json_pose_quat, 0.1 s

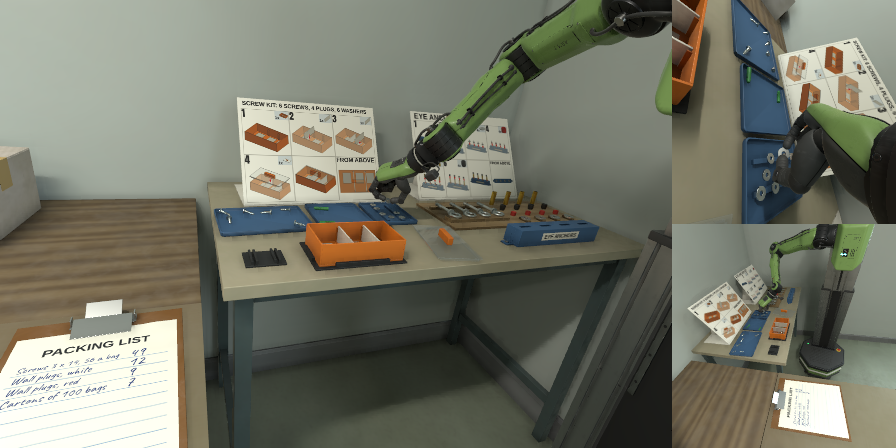R 281 -537 855, -15 -35 -92, 87 -49 4, 4, tips 18 32 108, 19 58 107, 6 45 63, -11 43 56. Base. Camera 608 359 1156, -20 -91 -37, -98 17 11
{"arm": {"position": [0.281, -0.537, 0.855], "rotation": [0.114, 0.847, 0.494, -0.158], "gripper": 0.004, "thumb": [0.018, 0.032, 0.108], "index": [0.019, 0.058, 0.107], "middle": [0.006, 0.045, 0.063], "ring": [-0.011, 0.043, 0.056]}, "base": [0.000, 0.000, 0.000]}

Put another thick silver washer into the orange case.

{"arm": {"position": [0.296, -0.487, 0.861], "rotation": [0.100, 0.903, 0.404, -0.108], "gripper": 0.000, "thumb": [0.018, 0.037, 0.104], "index": [0.020, 0.053, 0.105]}}
